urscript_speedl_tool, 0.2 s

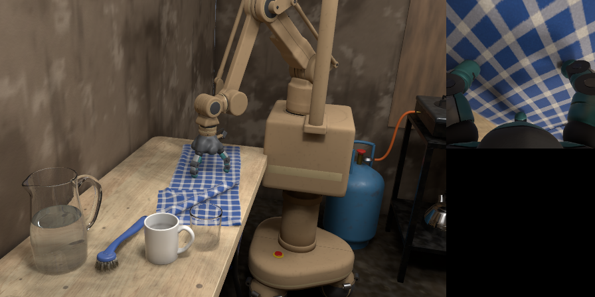R -35 572 1351, 0 100 0, 44 0 -90, 116, tips 0 -68 119, 59 34 120, -59 34 120. Camera 592, 1 35 94, 100 -4 0

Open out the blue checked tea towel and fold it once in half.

speedl(in_tool([0.060, 0.005, 0.001, 0.01, 0.01, 0.25]), a=5)
rq_move(33)
set_thumb([0.000, 0.000, 0.000])
set_index([0.000, 0.000, 0.000])
set_middle([0.000, 0.000, 0.000])
